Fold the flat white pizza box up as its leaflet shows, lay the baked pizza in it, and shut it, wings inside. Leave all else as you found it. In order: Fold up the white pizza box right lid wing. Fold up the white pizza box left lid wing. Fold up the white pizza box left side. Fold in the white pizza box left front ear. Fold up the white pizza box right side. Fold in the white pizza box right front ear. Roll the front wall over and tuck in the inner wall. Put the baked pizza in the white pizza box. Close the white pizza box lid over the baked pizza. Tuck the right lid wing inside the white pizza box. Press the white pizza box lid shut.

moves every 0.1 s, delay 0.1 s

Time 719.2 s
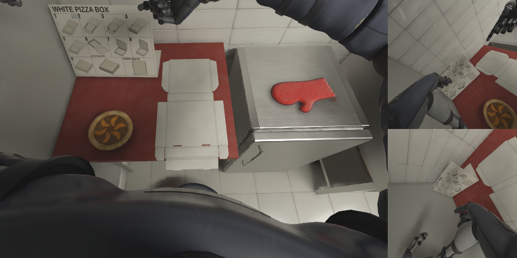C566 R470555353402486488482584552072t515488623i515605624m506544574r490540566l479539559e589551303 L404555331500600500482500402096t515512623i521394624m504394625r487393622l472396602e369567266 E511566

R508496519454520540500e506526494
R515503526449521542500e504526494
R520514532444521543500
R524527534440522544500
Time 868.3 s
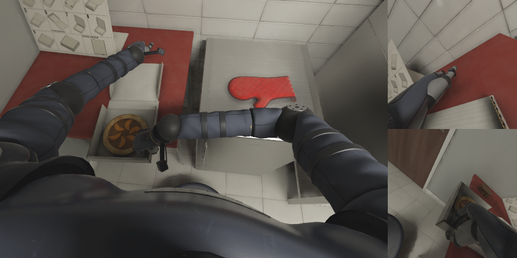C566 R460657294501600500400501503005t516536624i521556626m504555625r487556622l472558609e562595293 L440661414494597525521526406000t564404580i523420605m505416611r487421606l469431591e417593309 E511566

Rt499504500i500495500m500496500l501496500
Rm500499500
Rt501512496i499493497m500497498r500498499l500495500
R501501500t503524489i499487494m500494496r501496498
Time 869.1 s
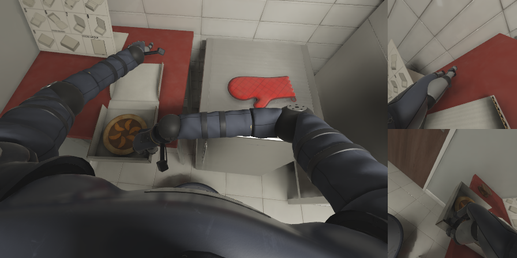C566 R460657294501600500400501502000t516539624i525551625m505552625r488551622l473551609e562595293 L440661414494597525521526406000t564404580i523420605m505416611r487421606l469431591e417593309 E511566

R500503497506501500500
R500505496509500499500i498482491l501498499
R500506496511500499500
R500506496511500499500e500518485
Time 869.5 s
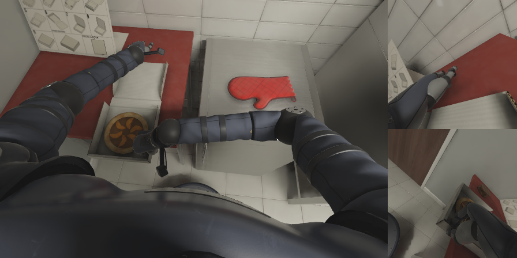C566 R459658293501600510400501503000t516540624i521552626m505551625r488551622l472550609e562598292 L440661414494597525521526406000t564404580i523420605m505416611r487421606l469431591e417593309 E511566

R501507495511501499500e500521482
R501507495511501499500e499516486
R501507496511500498500e498511490
R500506497508500499500e498507493
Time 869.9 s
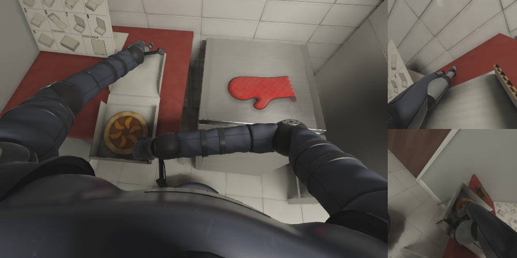C566 R459660292502597526400502503000t516539624i523551626m505551625r488551622l473550609e561604286 L440660414494597525521526406000t564404580i523420605m505416611r487421606l469431591e417593309 E511566

Re499504496
R501502500501500500500
hold
hold
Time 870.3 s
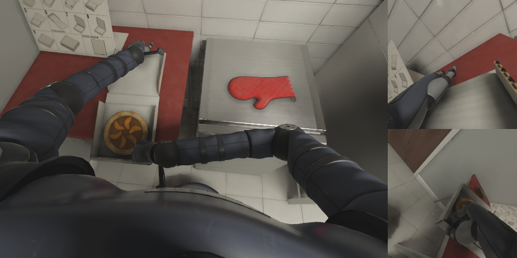C566 R459661291503595531400502503000t516539624i523551626m505551625r488551621l473549609e561605285 L440660414494597525521526406000t564404580i523420605m505416611r487421606l469431591e417593309 E511566

L499502492
L499505484
L499505480
L499503480
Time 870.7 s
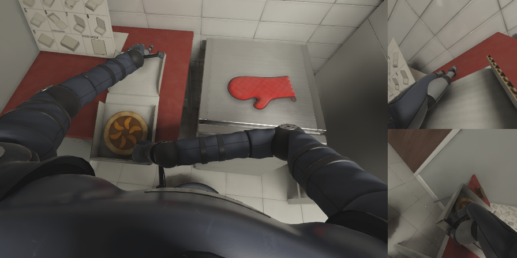C566 R459661291503595531400502503000t516539624i523551625m505551625r488551621l473549609e561605285 L440662408494597525521526406000t564404580i523420605m505416611r487421606l469431591e413595305 E511566

Rt503532484i496481491l502500500 L500501480
R500500504500501500500 L501501479e484499489
R500496508495501500500 L501498487l499504499
R500492511490500501500i497483491l498500500 L502496496499499500500
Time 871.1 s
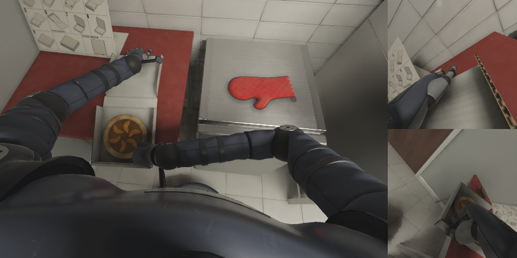C566 R460662289504596528400503503000t520539624i522551625m505551625r488550621l475550609e561606284 L439661402495597524520525405000t564404579i523420605m505416611r487421606l469427592e408595302 E511566

R500490513488501502500 L503492498t501501501
R500490514487501502500 L503490495499498500500t501502501l500506499
R501492514488501502500 L503489493l500507498
R500495513489501502500 L501489493499498500500
